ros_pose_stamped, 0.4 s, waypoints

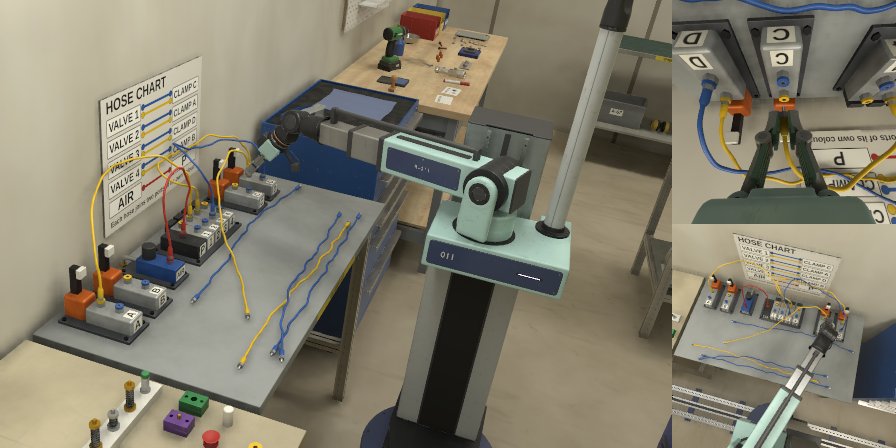R -147 -731 130, 0 -59 -81, 100 1 0, 11. Base. Camera 1712 34 1020, -86 -22 -46, -30 94 12
pose: {position: {x: -0.1467, y: -0.7314, z: 0.1299}, orientation: {x: 0.670, y: 0.674, z: -0.219, w: 0.220}}
gripper: {position: 0.0108}
base: {forward: 0.0000, left: 0.0000, turn_left: 0.000}

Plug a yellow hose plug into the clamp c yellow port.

pose: {position: {x: -0.1460, y: -0.7695, z: 0.1059}, orientation: {x: 0.669, y: 0.675, z: -0.220, w: 0.221}}
gripper: {position: 0.0001}
base: {forward: -0.0002, left: 0.0000, turn_left: 0.000}
